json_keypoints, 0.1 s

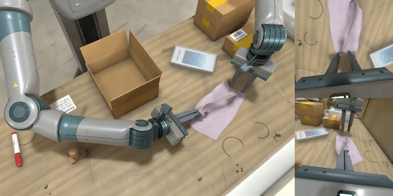R 695 78 61, 3 88 -47, 100 -4 0, 2. L 701 292 63, 1 0 -100, -95 -32 -1, 36. Camera 885 -258 809, -40 27 -88, 57 82 -1
{"right": {"points": [690.8, -27.5, 117.4, 683.9, 78.9, 61.2, 706.1, 78.0, 61.2]}, "left": {"points": [700.7, 291.5, 182.8, 675.0, 282.7, 62.7, 727.6, 300.7, 63.0]}}

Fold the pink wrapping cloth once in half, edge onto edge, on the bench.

{"right": {"points": [690.8, -27.6, 117.4, 684.9, 78.7, 61.3, 704.9, 78.0, 61.3]}, "left": {"points": [703.6, 289.7, 174.6, 678.1, 280.9, 54.4, 730.6, 298.9, 54.8]}}
